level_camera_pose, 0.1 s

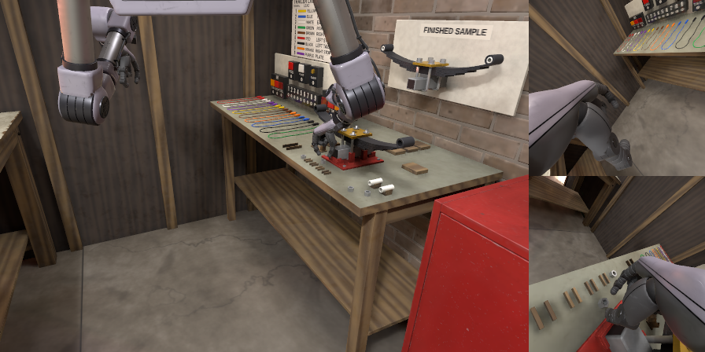R 211 453 1196, 8 99 13, -75 -3 66, 14, tips 15 24 124, 22 63 125, 5 44 73, -11 40 66, -27 37 59. L -450 210 1208, 0 100 0, 0 0 -100, 38, tips 15 -10 115, 24 -82 117, 5 -43 74, -11 -40 66, -27 -38 59. Base. Camera 1353, 0 41 91, 100 1 0
R553613549508599513425497566014t500500500i500500500m500500500r500500500l500500500 L388552552500600500500500400038t500500500i500500500m500500500r500500500l500500500 B500500500

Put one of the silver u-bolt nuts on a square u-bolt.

R553614549508599513425497566015t500502500m500500501
